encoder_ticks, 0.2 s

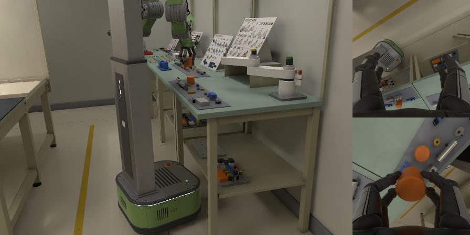R joints -54 2 43 58 134 129 -13, 347 178 921, 0 1 -100, -94 -35 -1, 37, tips 19 -27 146, 18 27 146, -18 25 146, -18 -25 145. L joints 100 -28 67 77 111 159 -123, 22 538 992, 0 0 -100, 68 73 0, 126, tips 18 74 147, 18 -74 147, -18 -74 147, -18 74 147. Torso joints 811. Base. Camera -659 -1601 1196, 43 85 -30, 88 -46 -4
1430,2071,2541,2712,3571,3517,1905,37,19,-27,146,18,27,146,-18,25,146,-18,-25,145,3186,1733,2810,2926,3309,3854,654,126,18,74,147,18,-74,147,-18,-74,147,-18,74,147,811,0,0,2048

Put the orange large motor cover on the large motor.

1500,2000,2647,2725,3499,3618,1765,22,19,-9,139,18,0,136,-18,-1,136,-18,0,136,3186,1735,2808,2926,3309,3853,655,126,18,74,147,18,-74,147,-18,-74,147,-18,74,147,811,0,0,2048
